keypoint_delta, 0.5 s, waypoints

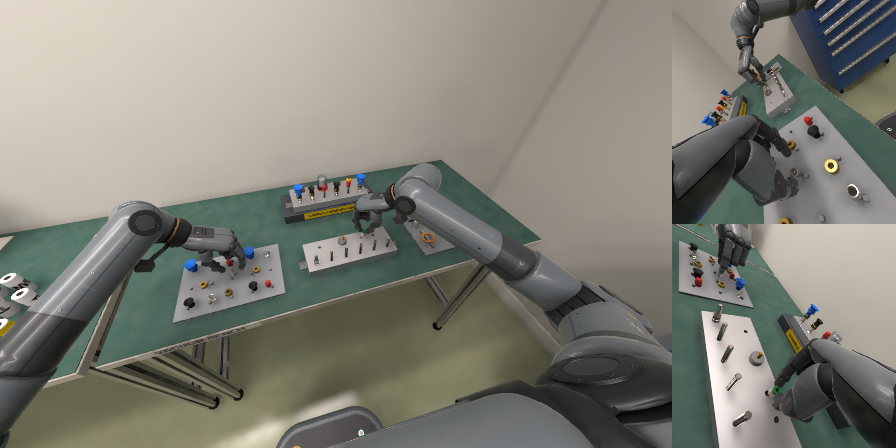R 84 474 458, -4 100 1, -84 -4 55, 0, tips 17 34 123, 24 57 125, 6 44 66, -13 42 59. L -272 485 335, 4 100 1, -92 4 -38, 17, tips 17 -23 124, 26 -70 125, 6 -44 75, -13 -40 67. Base. Head -14 45. Camera 532, 0 71 71, 100 0 0

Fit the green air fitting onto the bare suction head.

R497507505494500489494500489t501504499i500496499m500501501r500500501 L500500500t500500500i500500500m500500500r500500499 B500500500
